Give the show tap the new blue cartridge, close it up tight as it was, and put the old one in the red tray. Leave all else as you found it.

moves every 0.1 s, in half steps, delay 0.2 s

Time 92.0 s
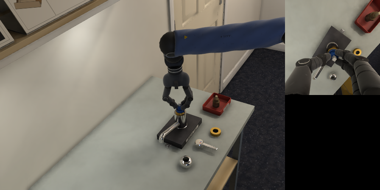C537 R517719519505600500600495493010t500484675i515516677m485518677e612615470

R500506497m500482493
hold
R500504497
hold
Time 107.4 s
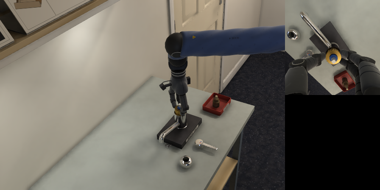C537 R518722518500600500470500595042t500468676i515532678m485533678e621628479

R500496497500406500500t500494500m500503500
R501494498500404500500t500496500e494482488
R501498498500404500500t500499500i500501500
R500496497500404500500e492482487
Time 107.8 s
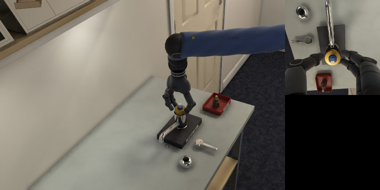C537 R518723518500600500420500560052t500462676i515536678m485537678e621625478

R500498497500404500500
R500496497500404500500e490480486
R500496497500404500500i500501500
R500496497500404500500e490478483
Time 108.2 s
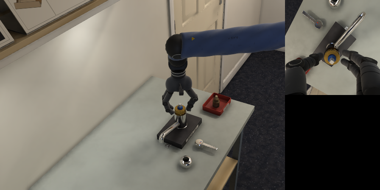C537 R518723518500600500400500491054t500461676i515537678m485538678e620620475

R501498498500404500500
R501496498500402500500
R500496497500402500500e487478481
R500496497502400501500
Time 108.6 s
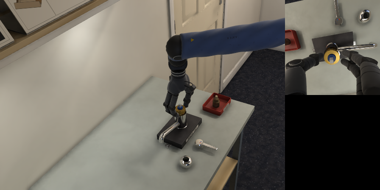C537 R518723518500600500433500426054t500461676i515537678m485538678e618615470

R500496497502398501500e484474477
R500496497500398500500
R500494497500400500500e479474473
R501498498499402502500
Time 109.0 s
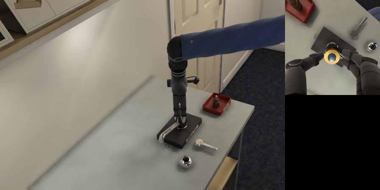C537 R518723518500600500503500400054t500461676i515538678m485538678e615608465

R501496498500406500500
R501496498500408500500
R500496497502408501500
R500498497502408501500
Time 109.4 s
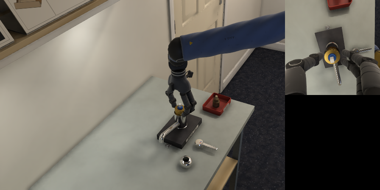C537 R518723518501600499571499429054t500461676i515538678m485538678e611603459

R500496497500408500500
R500496497500408500500
R498498499500408500500
R500496497500408500500
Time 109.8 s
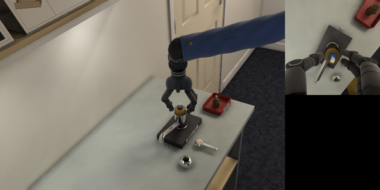C537 R518723519500600500600500492054t500461676i515538678m485538678e611603459

R500496497500408500500
R500496497500408500500
R500498497500410500500
R500498497500410500500
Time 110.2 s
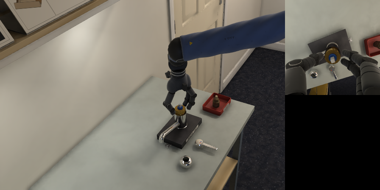C537 R518723519500600500581500559054t500461676i515538678m485538678e611603459

R500496497500422500500
R500496497500458500500
hold
hold
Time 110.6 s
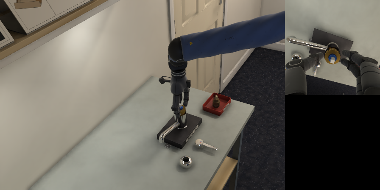C537 R518723519500600500528500596054t500461676i515538678m485538678e612603459

Rt500502500i500498500m500497500
Rt500505500i500496500m500495500
Rm500495500
Rt500505500i500496500m500495500
Rt500501500i500496500m500495500
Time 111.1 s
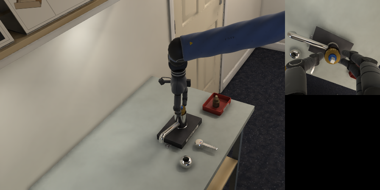C537 R518723519500600500523500597051t500463676i515536678m485536678e612603459

Rt500499500i500496500m500495500
Ri500496501m500495500
Ri500496501m500500499
Ri500496500m500501500
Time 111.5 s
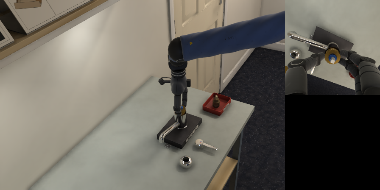C537 R518723519500600500523500597044t500464677i515531678m485530678e612603459

R500496497500508500500t500502500i500498500m500498500e505520521
R500496497500520500500t500511497i500492497m500490498e509526526
R500500497500542500500t500520494i500485495m500483495
R498498496500562500500t500524492i500482494m500481494
R498498496500580500500
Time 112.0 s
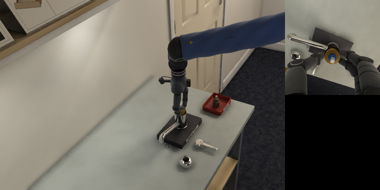C537 R518722519500600500530500595041t500465676i515528678m485529678e613605462

R500498497500594500500
R500498497500600500500
R498498496501602498500e503532527
R497498498501602498500
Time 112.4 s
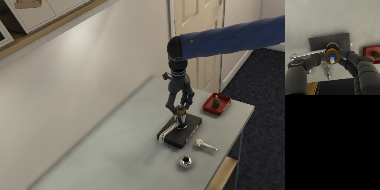C537 R518723519500600500578500563039t500467676i515527678m485528678e616611467

R497498498500598500500
R500498497500596500500e505528521
R500498497500596500500
R498498496500598500500
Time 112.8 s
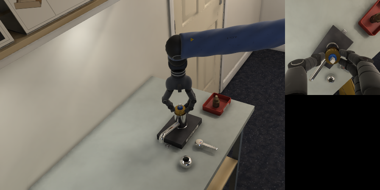C537 R518723519500600500600500491039t500467676i515528678m485529678e618617472

R497498498500598500500
R497498498500596500500e500524517
R497498498501596498500
R497498498503598500500
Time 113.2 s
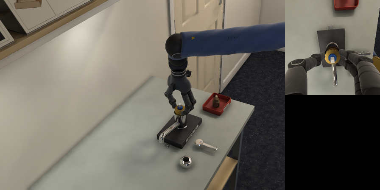C537 R518723519500600499567499426039t500467676i515528678m485529678e620623476

R497498498502598501500e503526517
R498498499500596500500
R497498498500596500500
R497498498500596500500e499522512
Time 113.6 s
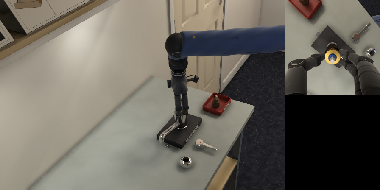C537 R518723519500600500499500400039t500467676i515528678m485529678e621627479

R497498498500594500500e498512506
R497498498503594500500e497508505
R497498498503592500500e498506503
R497498498500592500500e496504502
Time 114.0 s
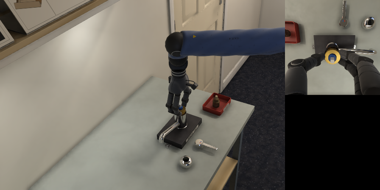C537 R518723519500600499432499427039t500467676i515528678m485528678e622631481

R498498499500592500500e496504502
R497498498500592500500e496504502
R497498498500592500500e496504502
R498498499500594500500e496504502
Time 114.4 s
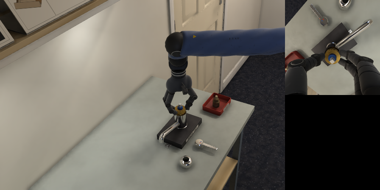C537 R518723519500600500401500489039t500467676i515528678m485528678e622631481

R497498498501594498500e496504502
R497498498501592498500e496504502
R497498498502592501500e499504502
R500498497502592501500e499504502
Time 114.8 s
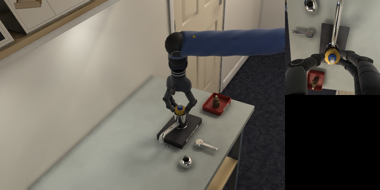C537 R518723519500600500417500556039t500467676i515527678m485528678e621631481

R500498497500586500500e496504502
R498498496500554500500
hold
hold
